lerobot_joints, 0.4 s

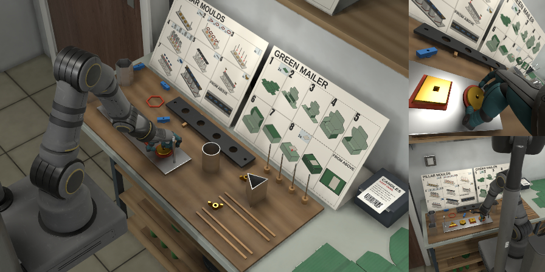R joints -18 21 1 137 -111 24 159, 429 72 30, 7 13 -99, 87 -50 0, 32, tips 13 9 92, 13 69 92, 5 37 53. Torso joints 578. Base. Camera -308 -939 1349, 47 53 -71, 75 -66 1
{"j1.pos": -17.9, "j2.pos": 21.3, "j3.pos": 1.3, "j4.pos": 136.9, "j5.pos": -111.2, "j6.pos": 24.3, "j7.pos": 158.5, "grip.pos": 40, "thumb_x.pos": 12.9, "thumb_y.pos": 8.6, "thumb_z.pos": 92.1, "index_x.pos": 12.9, "index_y.pos": 69.0, "index_z.pos": 91.7, "middle_x.pos": 5.4, "middle_y.pos": 37.5, "middle_z.pos": 52.6, "t1.pos": 577.8, "forward.pos": 0.0, "left.pos": 0.0, "turn_left.pos": 0.0}

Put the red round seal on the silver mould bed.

{"j1.pos": -17.5, "j2.pos": 22.8, "j3.pos": 1.8, "j4.pos": 136.6, "j5.pos": -113.7, "j6.pos": 25.0, "j7.pos": 161.1, "grip.pos": 35, "thumb_x.pos": 12.4, "thumb_y.pos": 10.1, "thumb_z.pos": 92.1, "index_x.pos": 12.9, "index_y.pos": 67.4, "index_z.pos": 91.7, "middle_x.pos": 5.4, "middle_y.pos": 37.5, "middle_z.pos": 52.5, "t1.pos": 577.8, "forward.pos": 0.0, "left.pos": 0.0, "turn_left.pos": 0.0}
